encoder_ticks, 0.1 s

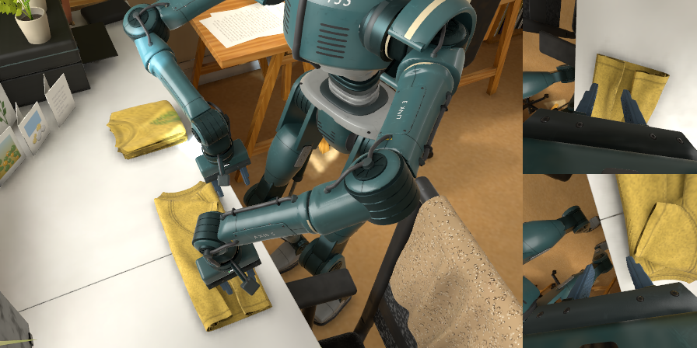R joints 67 21 -101 103 -104 74 10, 315 -23 72, -20 6 -98, 94 -28 -20, 58. L joints 85 28 -121 79 100 -66 -58, 458 189 65, -21 6 -98, 94 -27 -21, 42. Torso joints 431. Base. Camera 726 572 931, -42 -51 -75, -77 63 1
2813,2291,896,3219,867,2893,2163,58,3010,2369,673,2945,3181,1292,1386,42,431,0,0,2048

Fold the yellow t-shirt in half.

2813,2298,900,3216,866,2895,2194,58,3002,2366,675,2930,3181,1293,1377,42,431,0,0,2048
